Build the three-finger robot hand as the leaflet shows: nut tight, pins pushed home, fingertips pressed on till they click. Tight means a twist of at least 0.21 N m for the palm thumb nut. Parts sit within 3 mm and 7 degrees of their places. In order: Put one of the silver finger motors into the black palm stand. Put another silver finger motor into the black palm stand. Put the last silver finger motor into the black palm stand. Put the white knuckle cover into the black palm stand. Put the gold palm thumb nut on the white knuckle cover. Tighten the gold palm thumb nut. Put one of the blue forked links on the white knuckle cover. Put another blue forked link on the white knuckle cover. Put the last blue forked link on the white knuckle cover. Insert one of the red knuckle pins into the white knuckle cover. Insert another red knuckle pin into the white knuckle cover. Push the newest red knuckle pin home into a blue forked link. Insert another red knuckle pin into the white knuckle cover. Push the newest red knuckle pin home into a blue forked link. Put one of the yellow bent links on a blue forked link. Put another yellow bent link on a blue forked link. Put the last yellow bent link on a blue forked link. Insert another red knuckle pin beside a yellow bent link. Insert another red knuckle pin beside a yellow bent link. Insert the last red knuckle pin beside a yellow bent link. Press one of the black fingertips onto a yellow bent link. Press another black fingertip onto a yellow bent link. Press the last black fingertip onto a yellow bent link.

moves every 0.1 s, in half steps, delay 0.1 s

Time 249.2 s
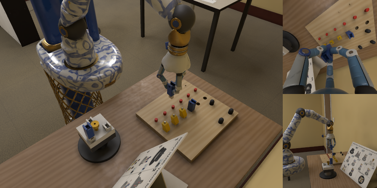C545 R524634388499600499594501467016t500482646i508505642m484510645e466539432

R379478442500502504500
R380482443500502504500
R379486442497502504500
R379492442497502504500
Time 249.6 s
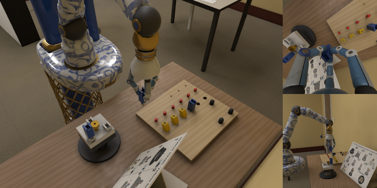C545 R498629375497600498594502466016t500482646i508505643m483510645e453533432

R385500443
R394508448500502504500
R420520461
R450530476499502503500t500517491i494496496
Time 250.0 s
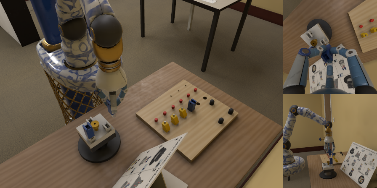C545 R474630363496600498593503464016t500482646i508505643m483510645e445531431

R477528489
R492518497
R500508500i495497497
R500502500
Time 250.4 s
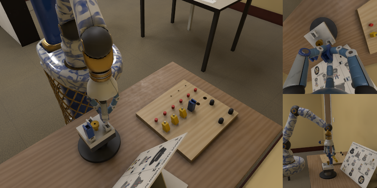C545 R470635361495600497593504464016t500482646i508505643m483510645e445532428

hold
hold
hold
R500502500500498500500
R500504500502496499500
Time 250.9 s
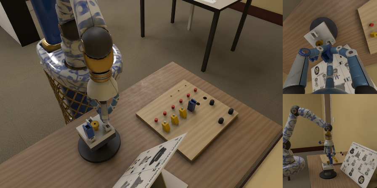C545 R470635361495600497593504464016t500482646i508505643m483510645e445533428

R502506499504494498500i496497497m516481487
R503508501504494498500
R501508502502496499500
R498508501i497497498
